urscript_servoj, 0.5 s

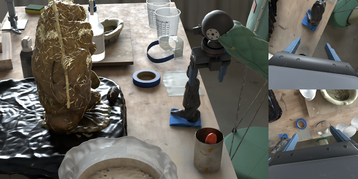R joints 113 20 -87 95 112 -98 77, 703 81 351, 0 0 -100, 0 -100 0, 110. L joints -18 76 47 119 105 -112 -52, 490 601 219, 4 -26 -97, -98 -17 1, 85. Torso joints 522. Camera 761 1794 911, -3 -86 -52, -100 5 -1
servoj([1.9743, 0.3549, -1.5238, 1.6568, 1.9626, -1.7153, 1.3399]) # right
rq_move(0) # right
servoj([-0.3066, 1.3321, 0.8148, 2.0763, 1.8405, -1.9632, -0.9050]) # left
rq_move(58) # left
set_torso([0.522])

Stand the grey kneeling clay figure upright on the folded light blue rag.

halt
